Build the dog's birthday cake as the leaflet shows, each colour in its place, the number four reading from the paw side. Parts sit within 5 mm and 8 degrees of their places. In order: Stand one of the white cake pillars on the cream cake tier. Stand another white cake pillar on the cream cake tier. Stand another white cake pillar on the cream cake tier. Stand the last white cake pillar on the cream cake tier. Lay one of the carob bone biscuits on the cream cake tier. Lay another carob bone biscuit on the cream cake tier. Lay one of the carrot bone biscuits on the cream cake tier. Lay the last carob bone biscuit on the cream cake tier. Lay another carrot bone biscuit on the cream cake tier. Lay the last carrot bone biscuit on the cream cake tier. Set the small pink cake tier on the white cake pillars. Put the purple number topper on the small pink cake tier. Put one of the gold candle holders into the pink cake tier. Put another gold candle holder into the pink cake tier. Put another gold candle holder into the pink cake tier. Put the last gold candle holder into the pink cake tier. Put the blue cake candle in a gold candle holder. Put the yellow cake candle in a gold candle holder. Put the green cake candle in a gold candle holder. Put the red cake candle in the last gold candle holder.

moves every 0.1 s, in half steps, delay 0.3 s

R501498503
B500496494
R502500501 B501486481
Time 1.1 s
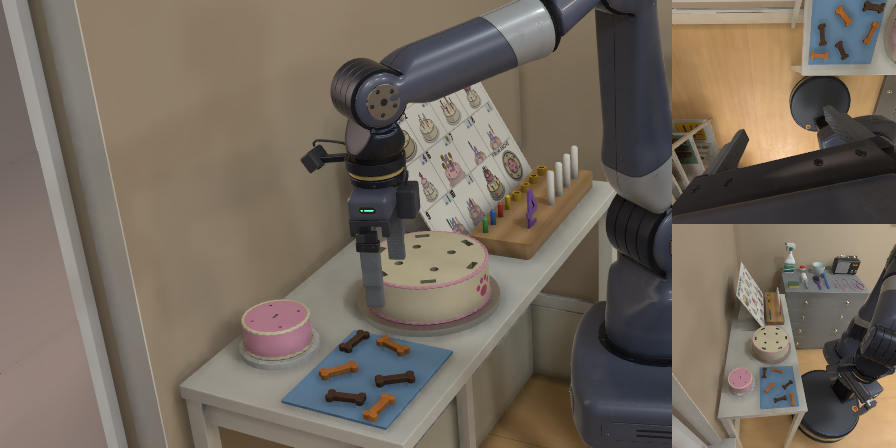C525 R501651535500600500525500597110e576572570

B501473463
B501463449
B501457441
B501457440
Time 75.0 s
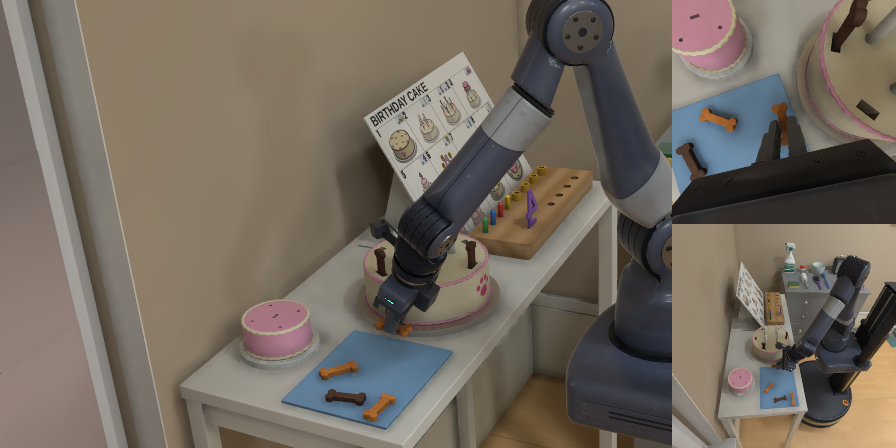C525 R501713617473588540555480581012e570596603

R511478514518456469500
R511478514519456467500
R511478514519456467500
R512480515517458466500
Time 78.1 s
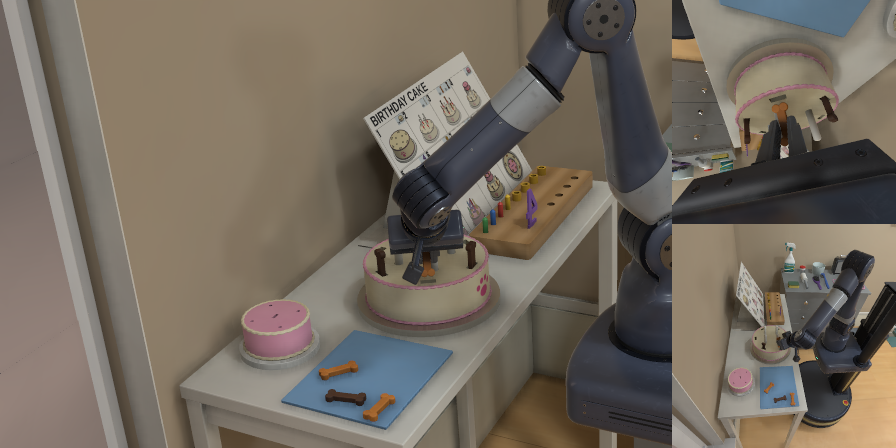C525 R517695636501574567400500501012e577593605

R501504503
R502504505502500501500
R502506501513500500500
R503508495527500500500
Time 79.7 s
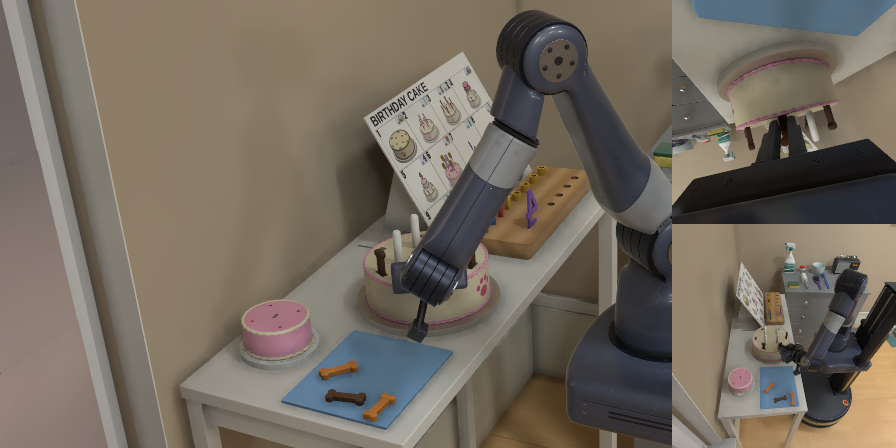C525 R516702634501546589400500501012e558603595

hold
hold
hold
hold
R500490482
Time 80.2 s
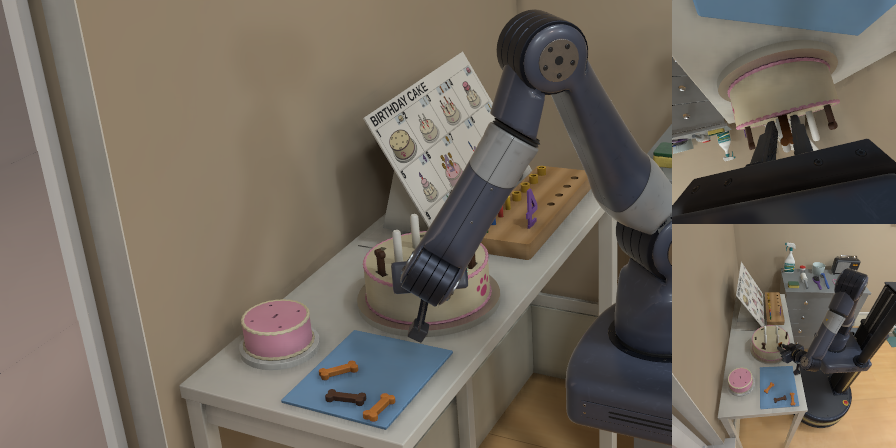C525 R517702634501546589400500501021e559602595

R499480462497498501500
R488480449494488499500
R474488444488476496500
R456498435482462495500
R446504430479452496500
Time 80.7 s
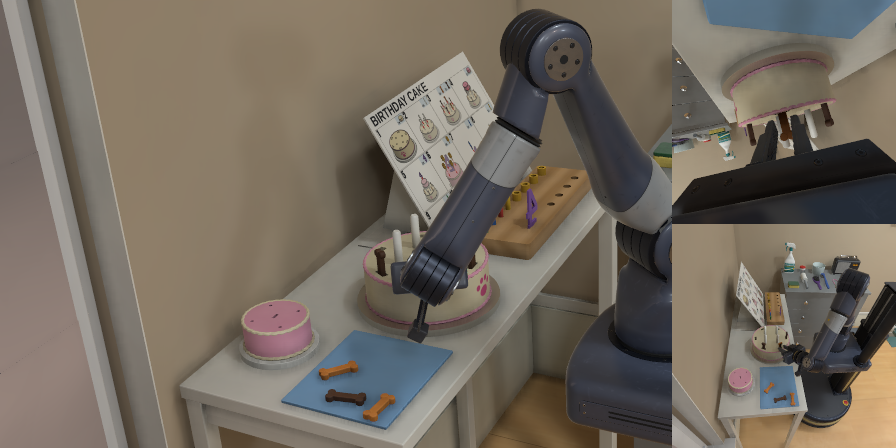C525 R516699629500547588400500500021e560602594

R443510431483444498500
R444514434488442501500
R445516436494440504500
R445516436498440508500
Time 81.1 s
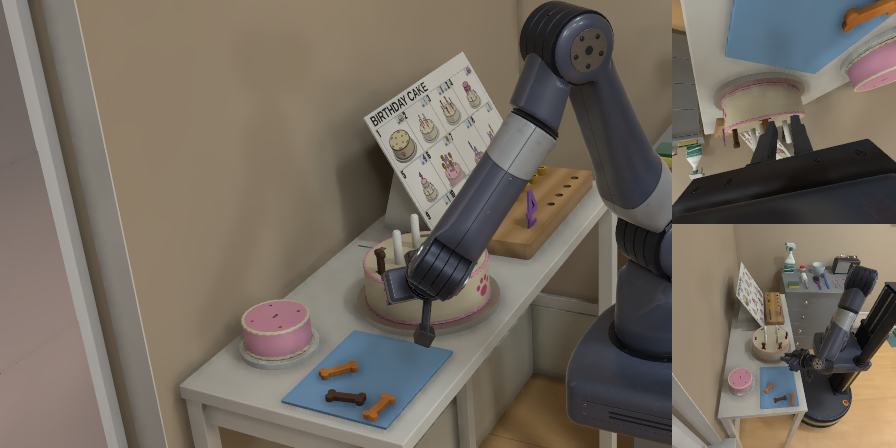C525 R507699615480557580403502474021e567599591

R445518436504442511500
R445524436509444513500
R448532438513446518500
R455540443515450519500
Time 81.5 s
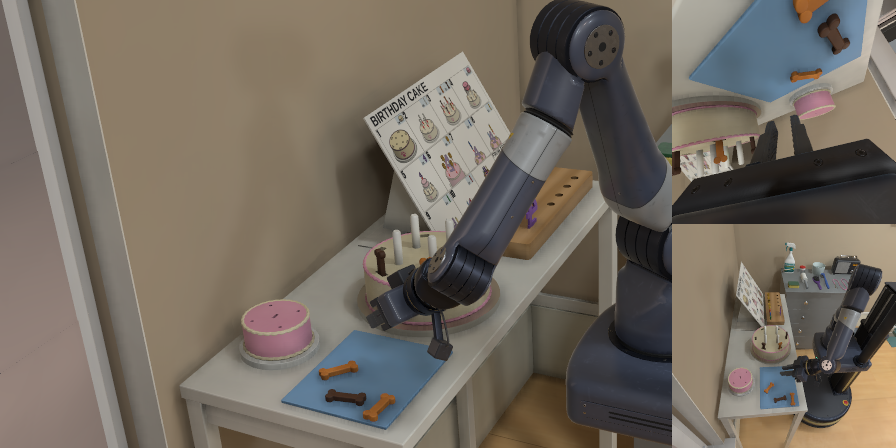C525 R495702601447559560424498435021e569598590

R469542460512464515500
R483540476507476513500
R494526490503486508500
R500516500
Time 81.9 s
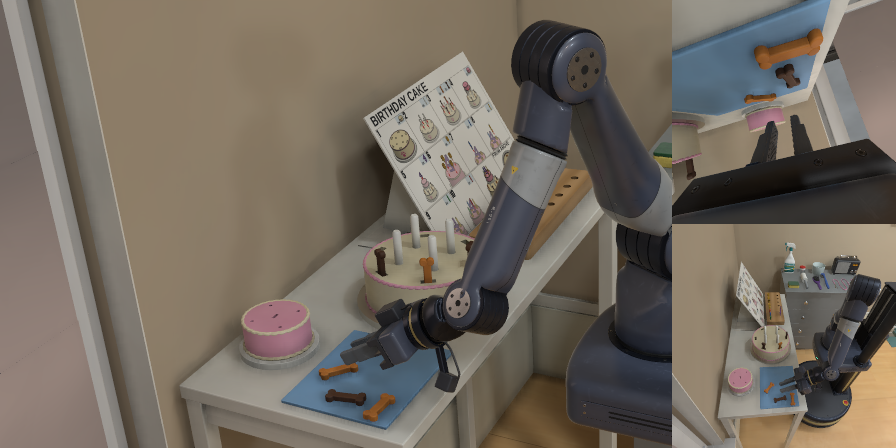C525 R483708587421547539455499411021e561604583

hold
R502502501
hold
hold
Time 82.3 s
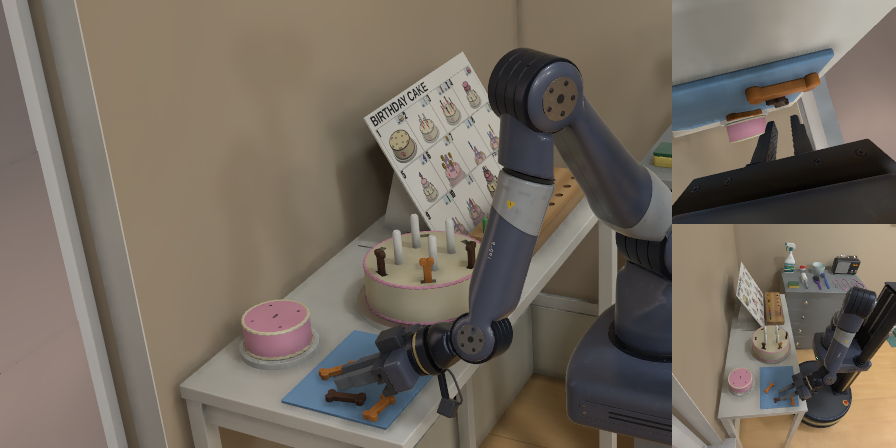C525 R480715584414541531466500406021e553610579

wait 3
R500510500502500501500
R498520499
R498520499
R500514500
R502510501
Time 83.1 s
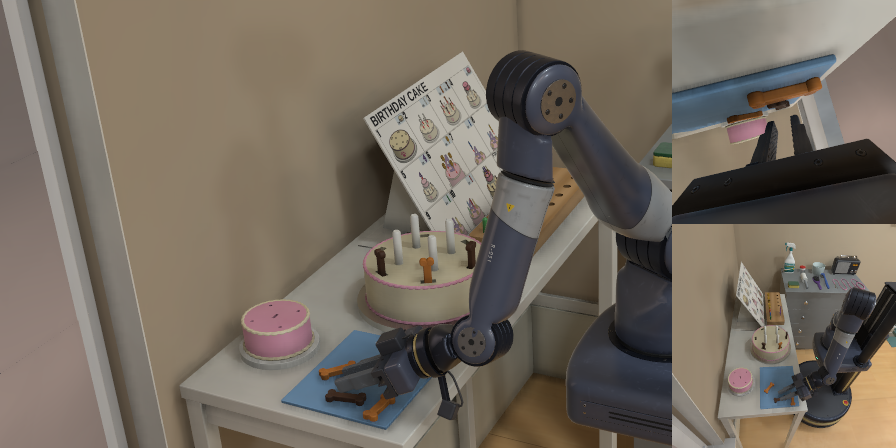C525 R481715584414541531466500406021e552612578

R502506501
hold
hold
R500498500500500500490
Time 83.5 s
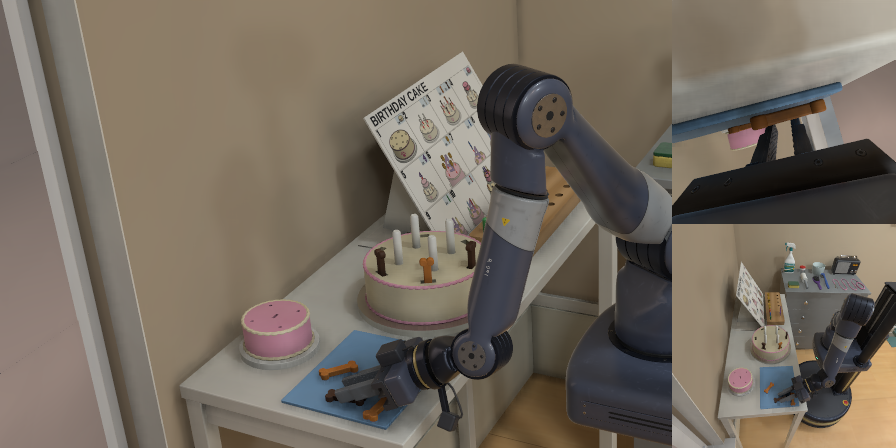C525 R480720584414540531466500406021e550615577

hold
R501500503
hold
hold
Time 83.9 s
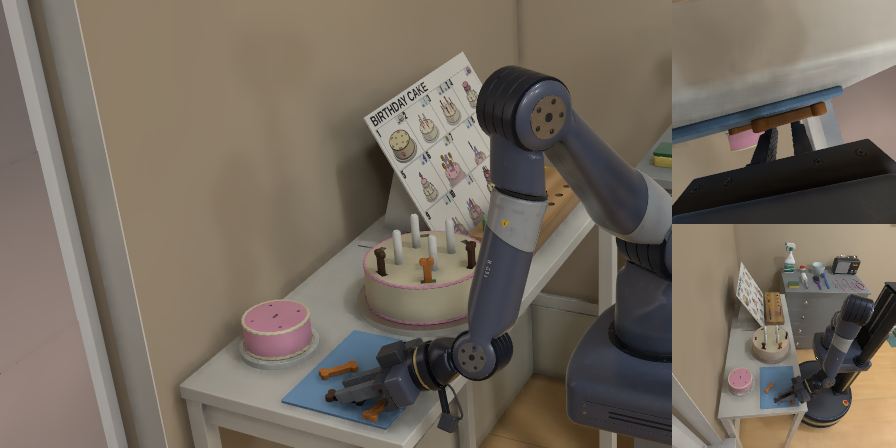C525 R480720584414540531466500406017e549615576

R502500501
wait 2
R501478503496500498500
R504452506493502496500
R507426517486506493500
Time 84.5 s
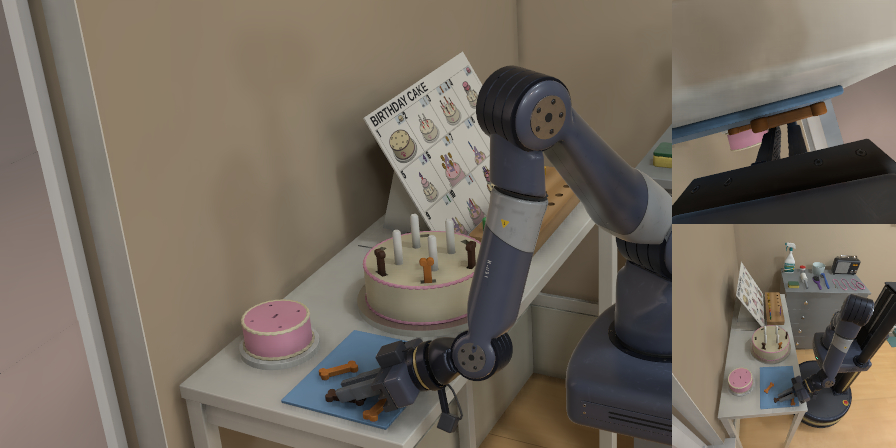C525 R480720584414540531466500406012e549615576

R513416531479508489500
R520414548473510486500
R524418559472512484500
R526426569471514483500
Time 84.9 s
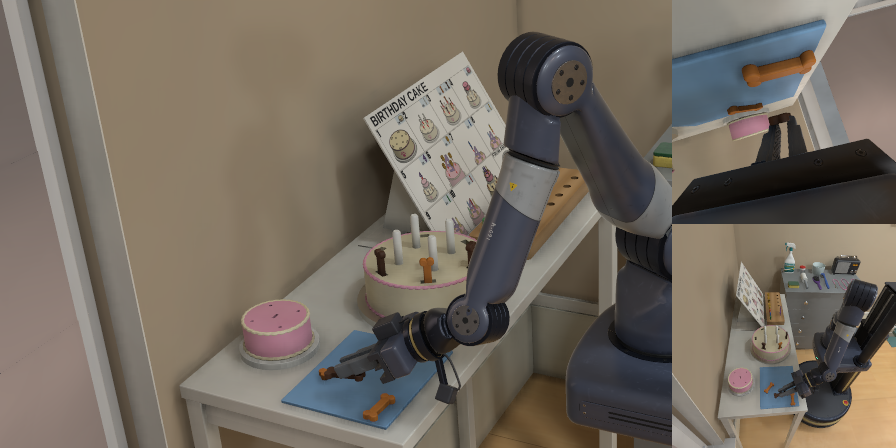C525 R481709586417546530463494407012e558606583

R526434573471516483500
R526446569472516484500
R525454566474516485500
R525462566477518484500
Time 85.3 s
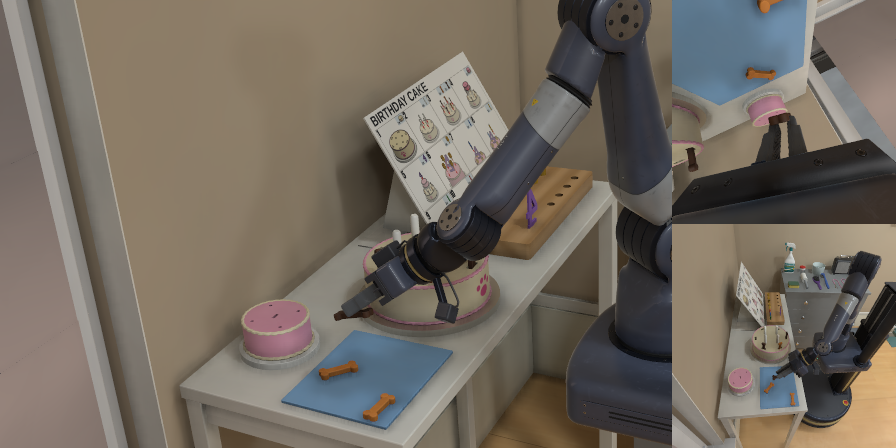C525 R485693597424560527455481413012e580593600

R526464569475518483500
R528466573474520480500
R531468581472522479500
R534470589471524477500
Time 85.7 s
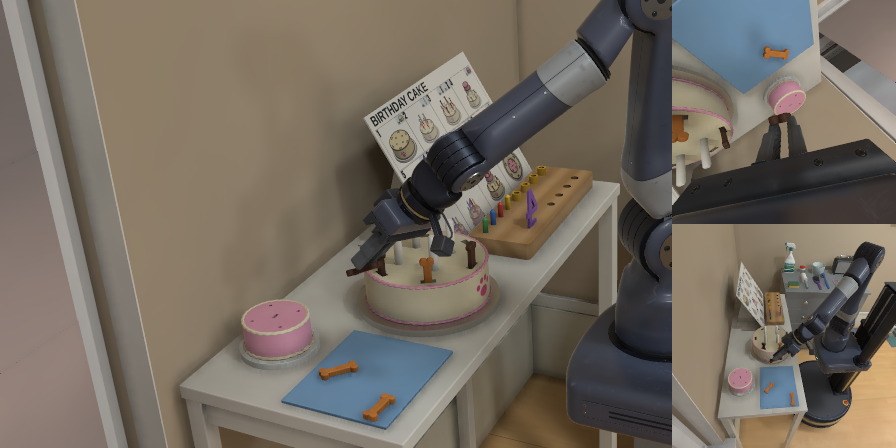C525 R491682614437574521440470426012e596589608

R538472593472526475500
R539478596475528474500
R539486596477528475500
R541494601478530473500
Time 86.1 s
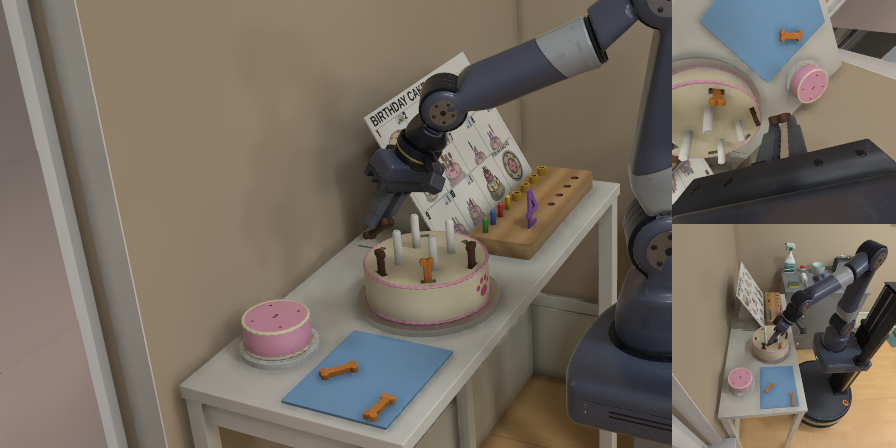C525 R499675633452587513423467445012e602589609

R541506601480530472500
R539516600482528473500
R537534595486528475500
R536554588488526474500
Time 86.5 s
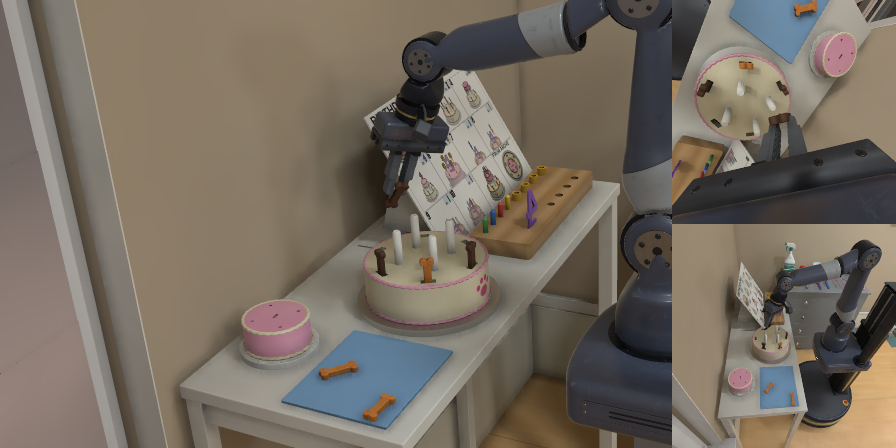C525 R507672654471596505409474469012e597589613

R528572568490524475500
R519584546491522478500
R512576524495516484500
R508556511496510489500
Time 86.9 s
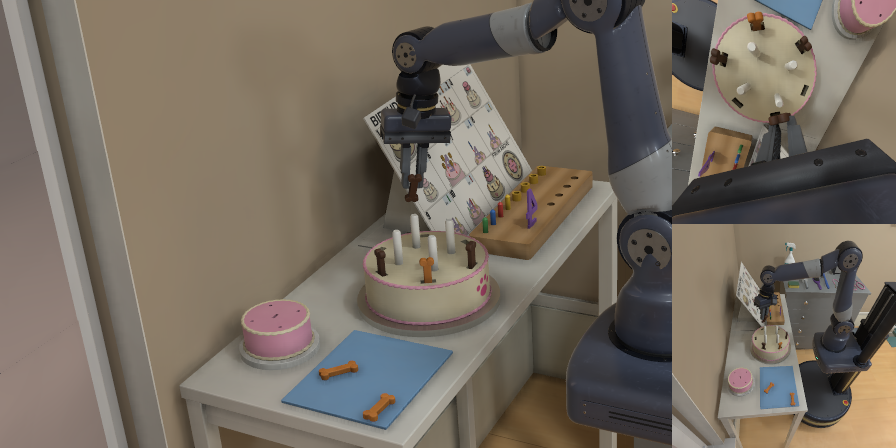C525 R515680673490599497401489490012e585592624

R504532502498506495500
R500518500
hold
hold
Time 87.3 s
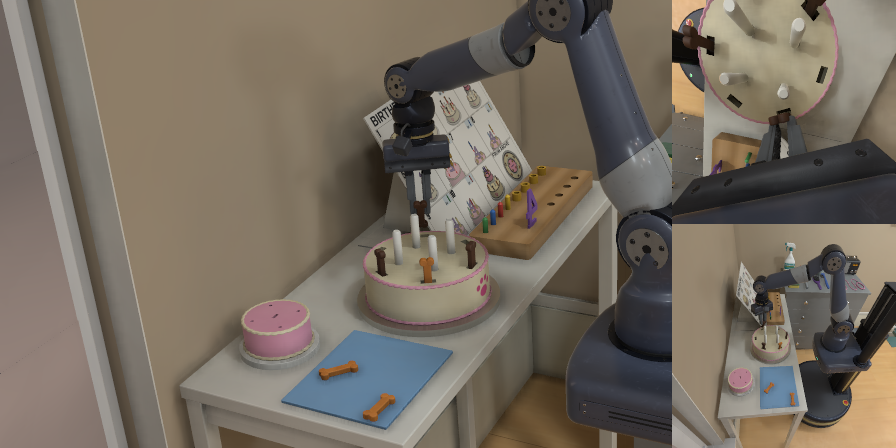C525 R517695678500600493400500501012e575597633

hold
R503500499
hold
hold
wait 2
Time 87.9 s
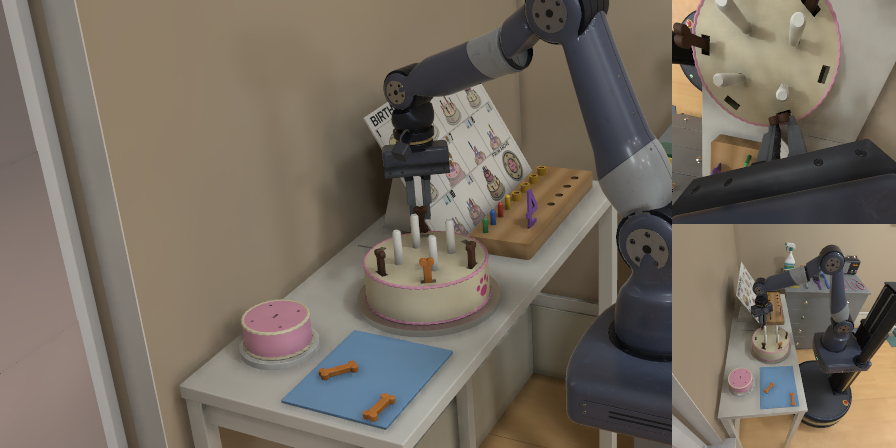C525 R517696678500600493400500501012e574598634

R500502500502500501500
R501506498
R501506498
R501504498
R502504496
R502504496498500499500
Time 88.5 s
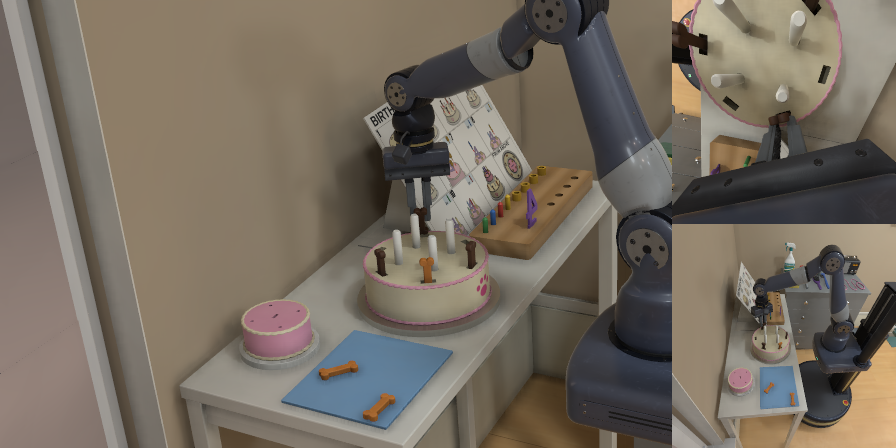C525 R517697678500600494400500501012e574598634

R502504501487500500500
R502506505475500501500
R502512510468500502500
R501512507469500500500
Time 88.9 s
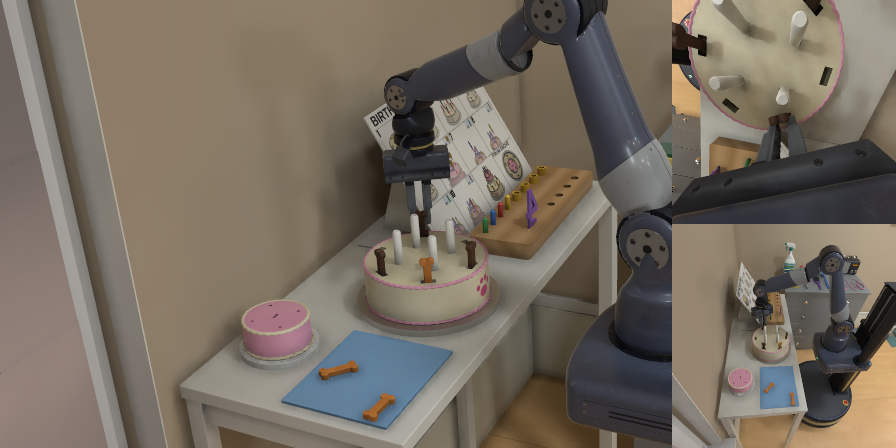C525 R517698677500600492400500501012e574598634

R501512507473500500500
R502512505475500501500
R501508503484500501500
R502506501493500501500
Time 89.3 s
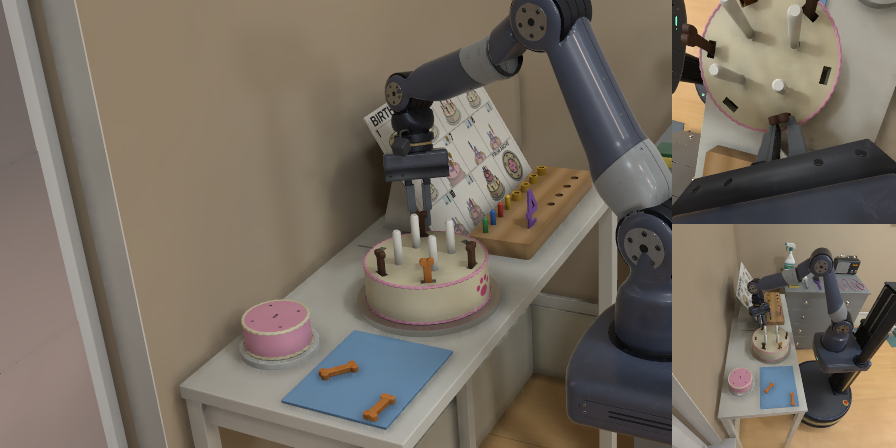C525 R517701679500595470400500501012e570603643

hold
hold
hold
hold
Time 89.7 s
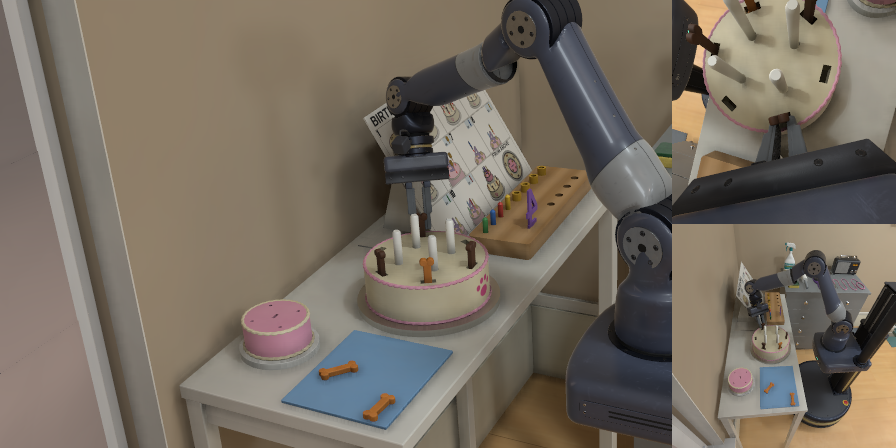C525 R517703680499592460400500501012e567607649

R501498498
hold
hold
hold
R503498499500500500509
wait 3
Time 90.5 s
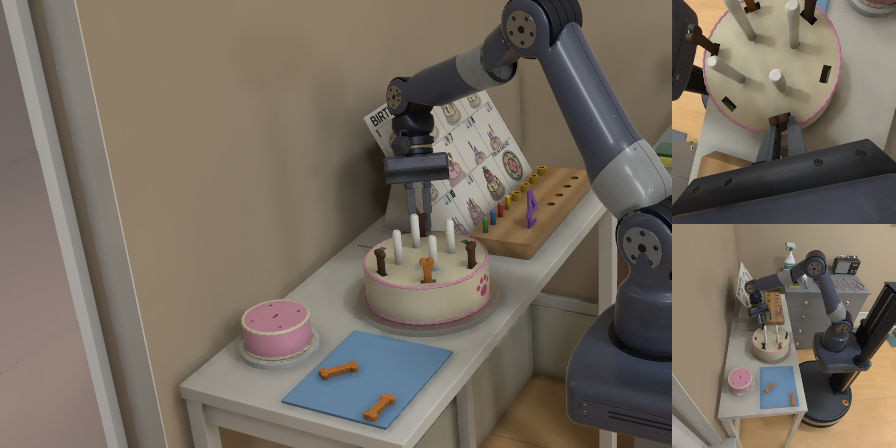C525 R517703680499592460400500501012e567607649

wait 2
R501478507
R501454516501500498500
R496432516504506493500
R491424504508514488500
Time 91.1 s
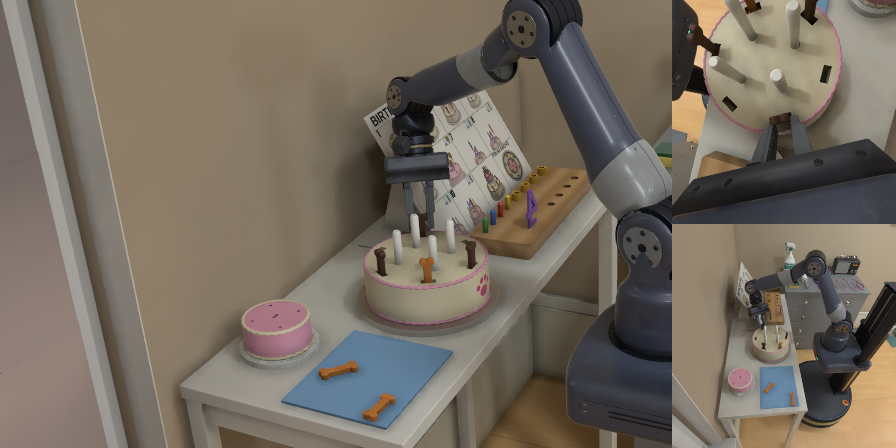C525 R517702680499592460400500501021e567607649

R480430477510518485500
R472442450511520483500
R463462427514524480500
R458478414517528480500
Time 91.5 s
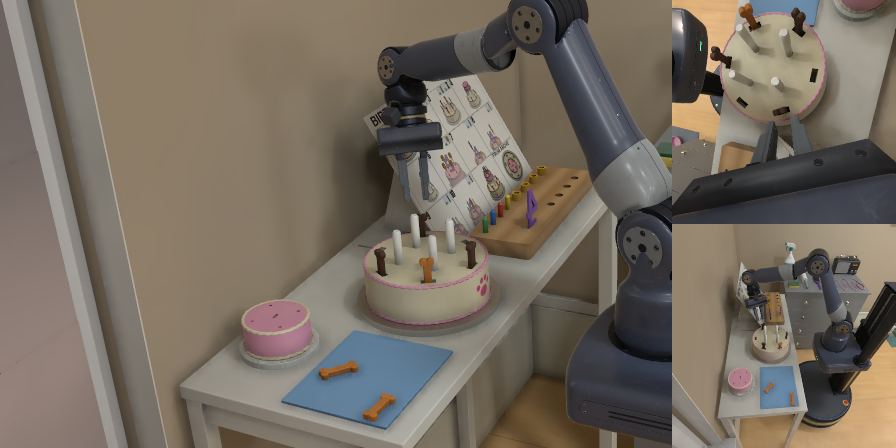C525 R515688682502593464400505508021e569605646

R457492409518530478500
R458504407521532477500
R459514408522532480500
R463518409522532480500
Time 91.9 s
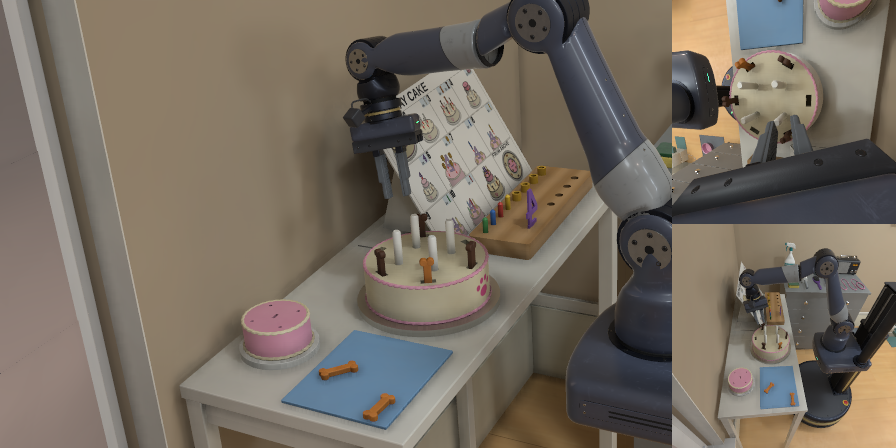C525 R508681668509596472405517525021e568601636

R464522408523534480500
R463526409525536481500
R464530412527534482500
R465536410528534485500
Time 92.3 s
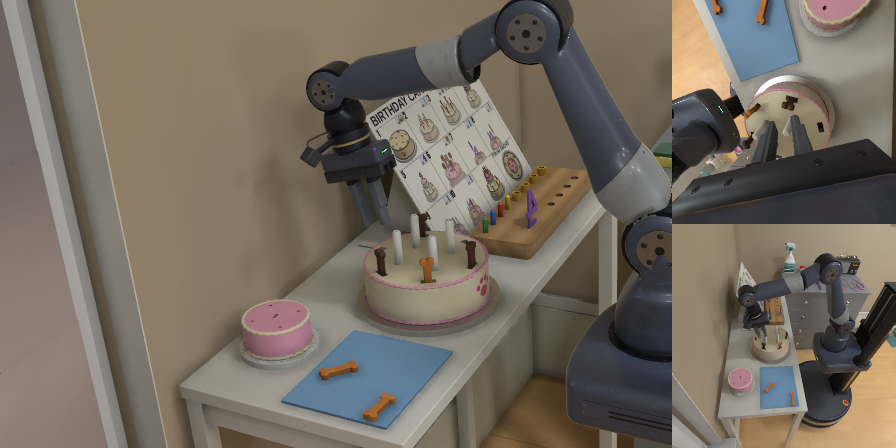C525 R497684645522596486420526554021e561602627

R465540415527532487500
R465544415527530487500
R467552418526530488500
R473558426525528490500
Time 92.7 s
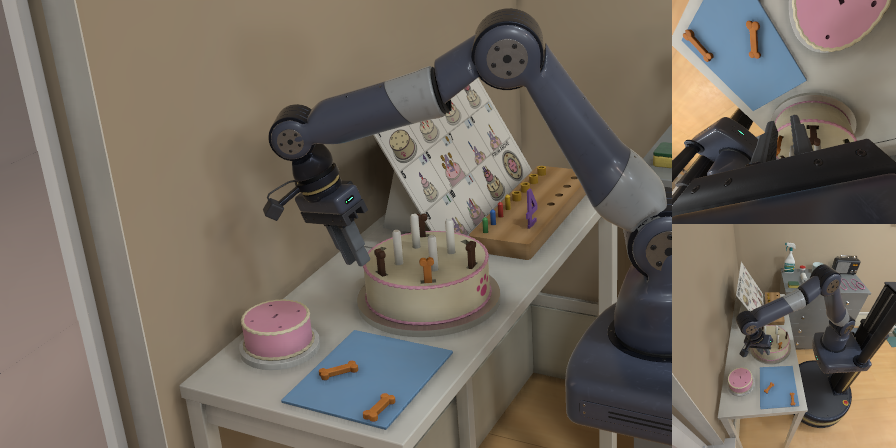C525 R489691626533594499440522577021e550607617

R476566436524524492500
R480568447521520495500
R488558467515514496500
R497546483510510498500
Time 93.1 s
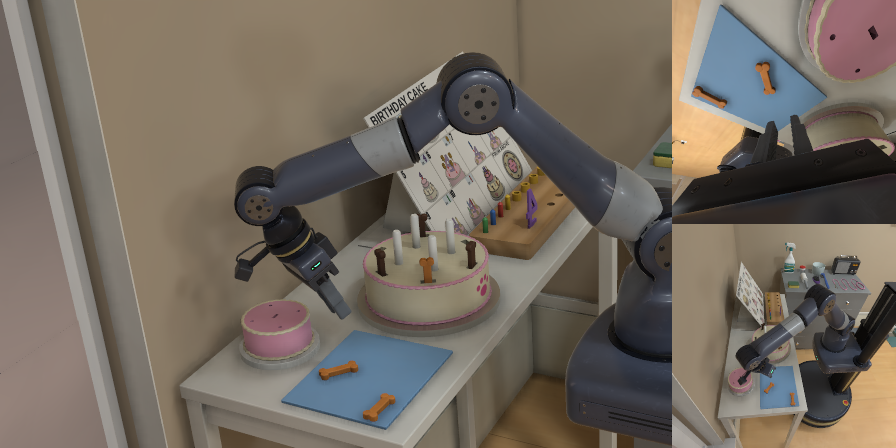C525 R481703608542590510460509591021e537618607

R500528496
R502514501
R502504501
R502500501500500500500
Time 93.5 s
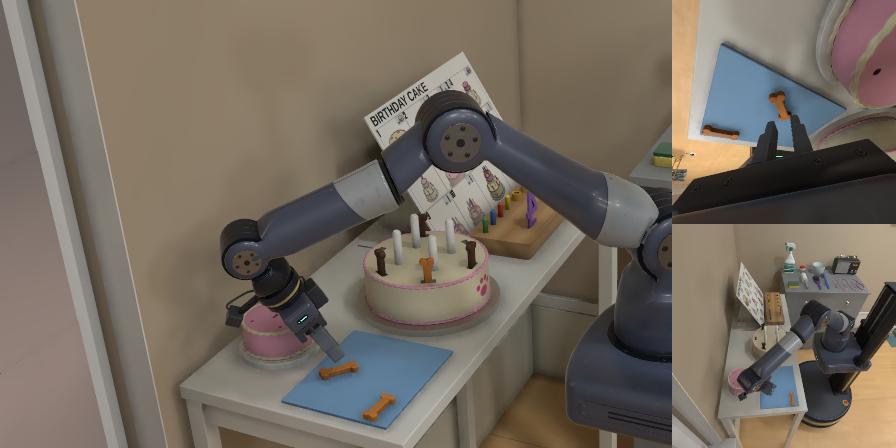C525 R479716602546587515469500595021e529629601

hold
hold
hold
hold
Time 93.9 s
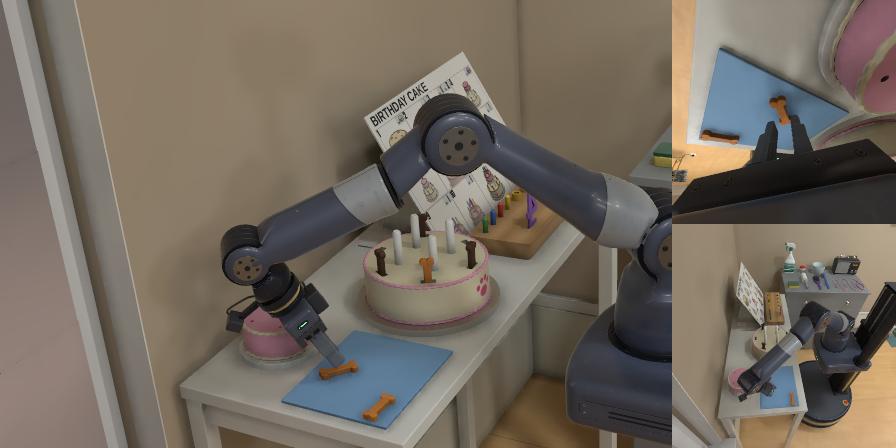C525 R478717602546587515469500595021e528630601

R504498502
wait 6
R502510501
R502520501
R504520502
R504514502
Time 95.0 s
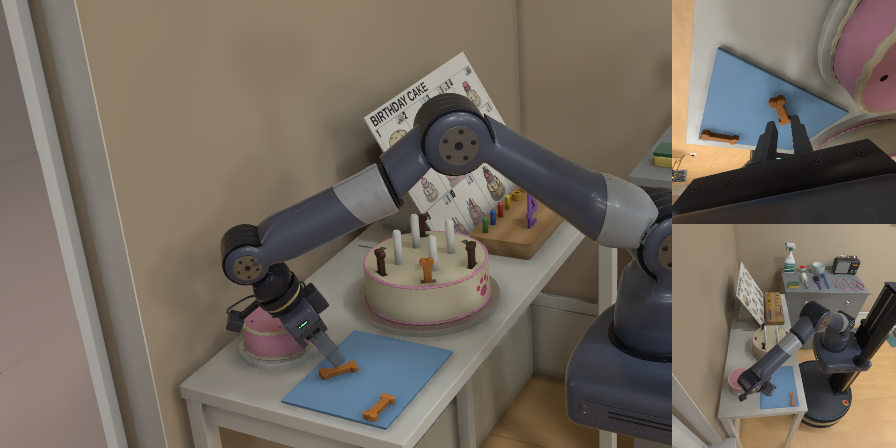C525 R478717602546587515469500595021e528630601

R502508501
R503504499500500500491
hold
hold
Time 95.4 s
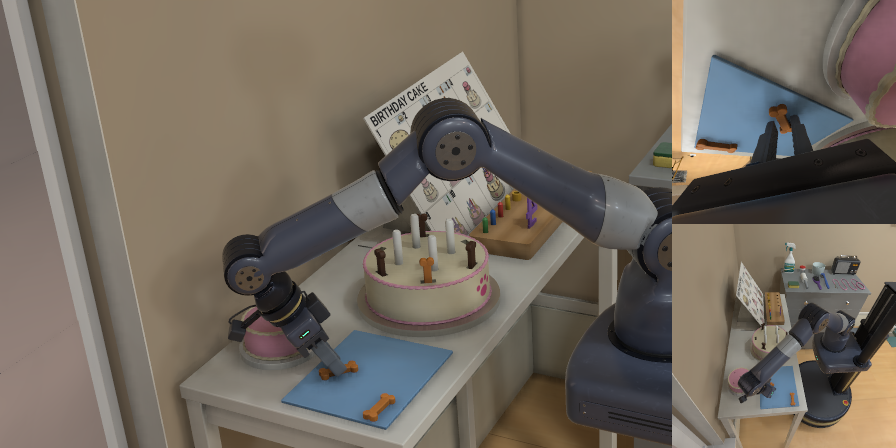C525 R479721602546587515469500595021e527632601

R502500501
hold
hold
hold
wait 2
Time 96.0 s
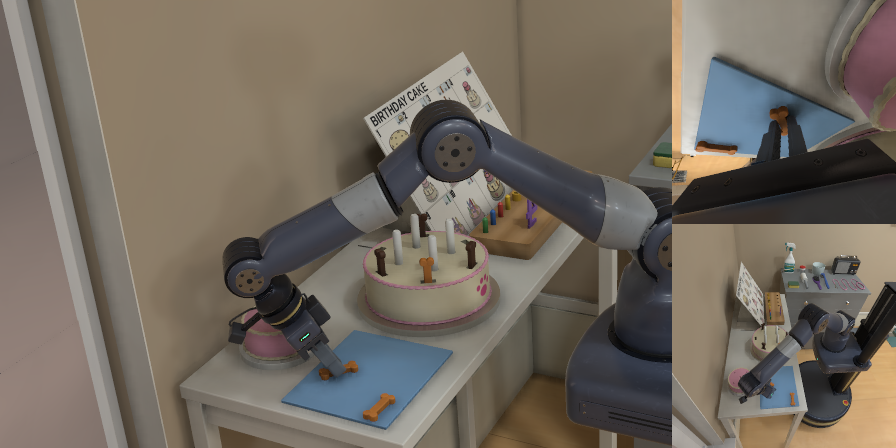C525 R479722602547587515469500595013e527633601

R504474502498500504500
R504448504496500507500
R512424513494498512500
R520414523491498518500
R529410535489498521500
R538414544486496522500
R545420552485496526500
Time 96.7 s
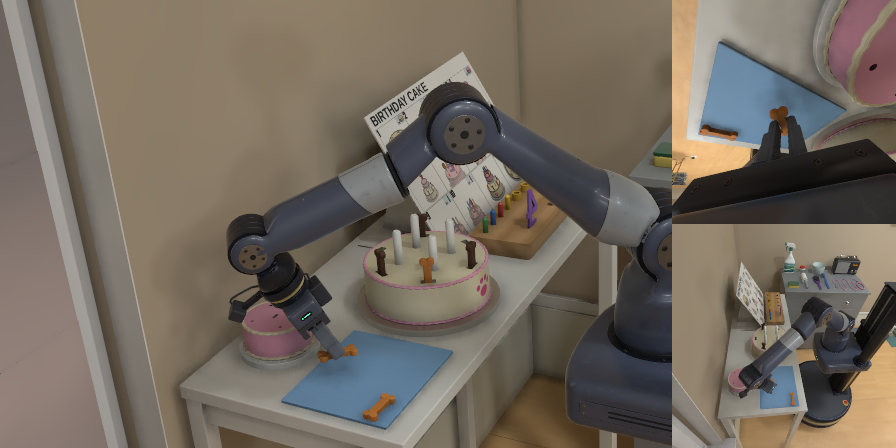C525 R479712603542590513468501595013e532625603

R550430557486496529500
R555434564487496529500
R557440565486496529500
R560444568485494530500
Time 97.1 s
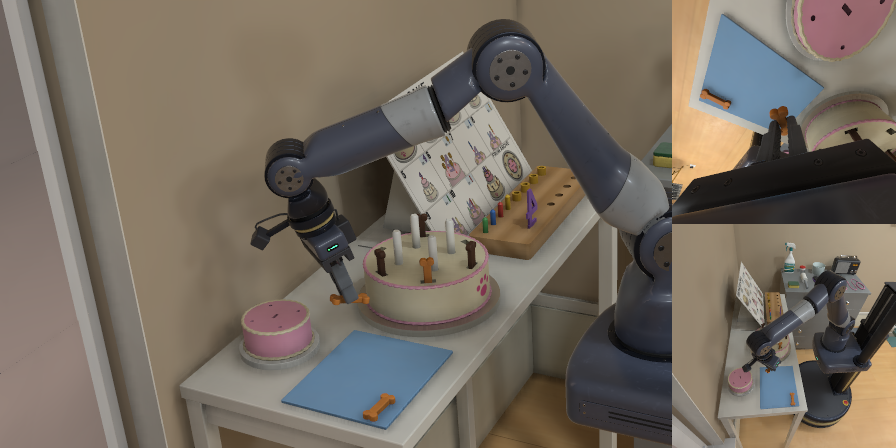C525 R487694612525597505466504594013e551606609

R560450571486494533500
R562458572486496531500
R565462575486496531500
R567472576486496531500
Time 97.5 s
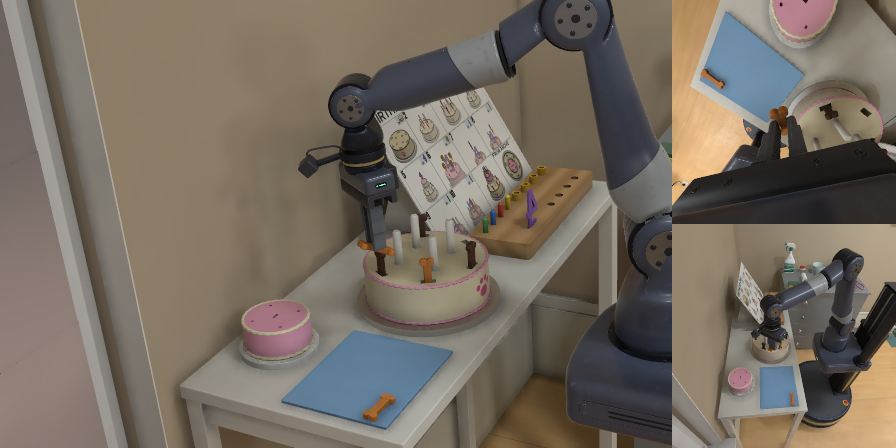C525 R497682624505600495462506592013e576593615

R568482575486496531500
R568494575489496530500
R566508574490496529500
R561530569490496529500
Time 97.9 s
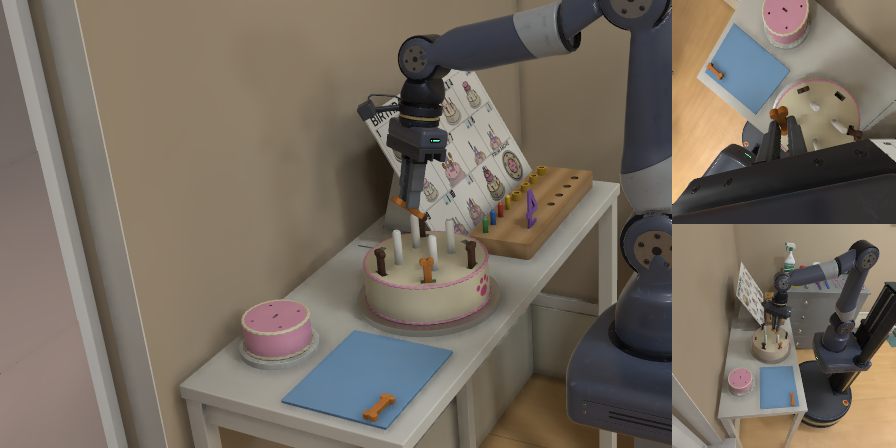C525 R513673642477596483457506590013e596589613

R553550563491496527500
R541570548491496522500
R527580531493496519500
R513570518495498513500
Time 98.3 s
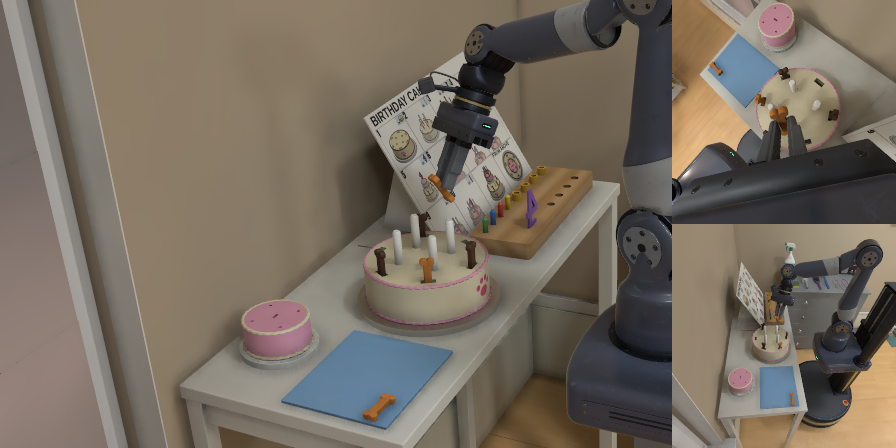C525 R528675658456586474453503588013e601589613

R505552507497500510500
R502532501
R503518499
hold
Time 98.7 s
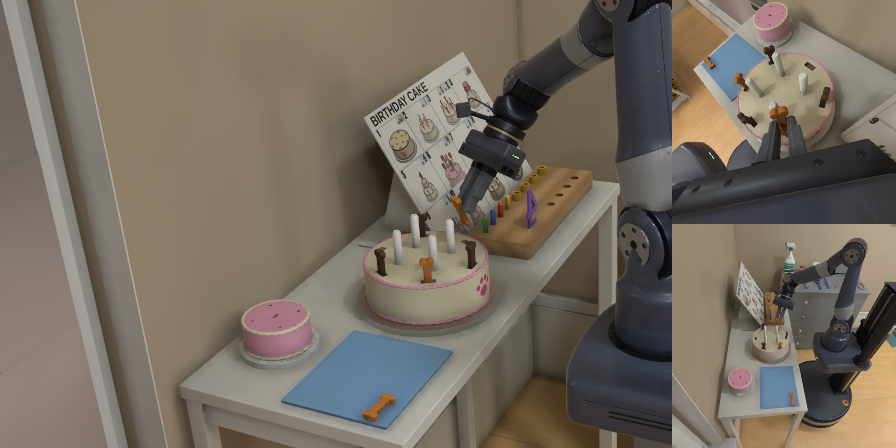C525 R534690666444577468451501587013e596591626

R500500500
hold
hold
hold
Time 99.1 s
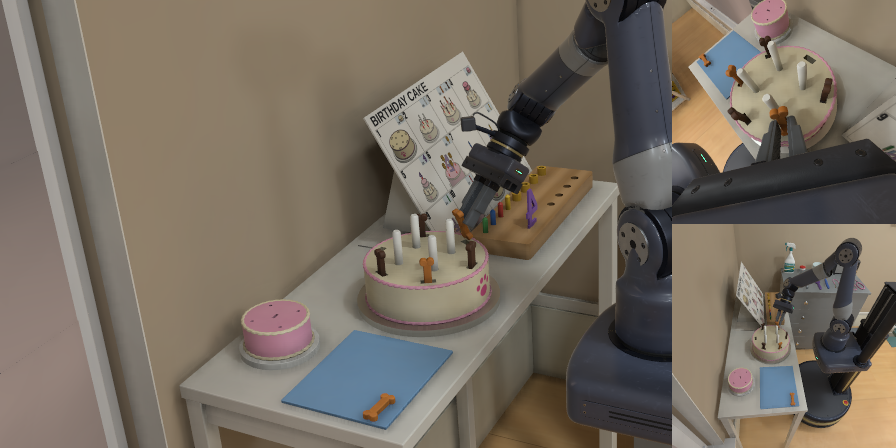C525 R534695666443575468451500587013e594592630

hold
R500500500
R498500499
hold
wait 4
